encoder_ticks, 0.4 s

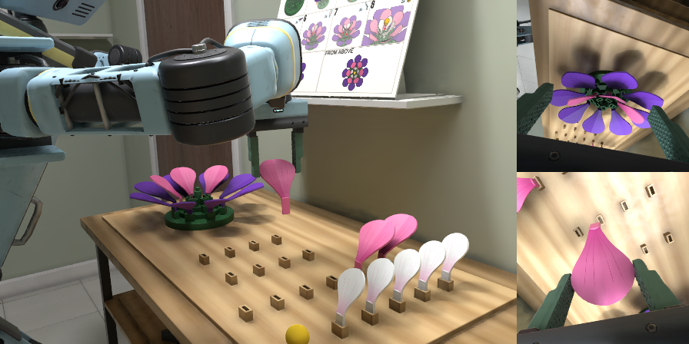R joints 118 65 -77 113 94 -100 -26, 463 -337 184, 2 2 -100, -96 28 -1, 68. L joints 106 64 -58 127 108 -85 -21, 401 203 225, 2 -44 -90, 100 8 -2, 110. Torso joints 377. Base. Camera 4 -1014 351, 52 83 -21, 84 -53 -4
3389,2791,1173,3329,3118,911,1750,68,3254,2771,1388,3492,3279,1076,1813,110,377,0,0,2048

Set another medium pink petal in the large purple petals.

3387,2675,1181,3417,3149,913,1429,58,3253,2771,1388,3492,3279,1077,1813,110,378,0,0,2048
